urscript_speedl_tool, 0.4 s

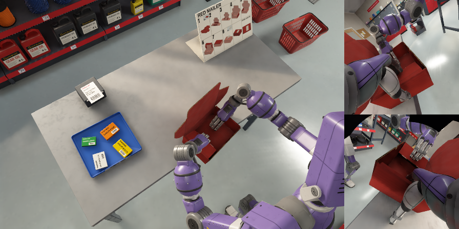R 344 1220 550, -3 100 -2, -72 -4 -69, 96, tips 15 -12 123, 21 104 125, 4 107 125, -12 107 122. L 209 1169 384, 10 99 10, -70 14 -70, 65, tips 15 -7 125, 21 -86 125, 4 -87 125, -12 -87 122. Base. Camera 1235, 5 90 43, 100 -6 0

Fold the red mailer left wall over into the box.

speedl(in_tool([0.000, 0.000, 0.000, 0.00, 0.00, 0.00]), a=5) # right
rq_move(0) # right
set_thumb([0.000, 0.000, 0.000]) # right
set_index([0.000, 0.000, 0.000]) # right
set_middle([0.000, 0.000, 0.000]) # right
set_ring([0.000, 0.000, 0.000]) # right
speedl(in_tool([-0.001, 0.011, 0.022, 0.00, 0.00, 0.00]), a=5) # left
rq_move(85) # left
set_thumb([0.000, 0.000, 0.000]) # left
set_index([0.000, -0.001, 0.003]) # left
set_middle([0.000, 0.000, 0.000]) # left
set_ring([0.000, 0.000, 0.000]) # left
set_base([0.000, 0.000, 0.000])
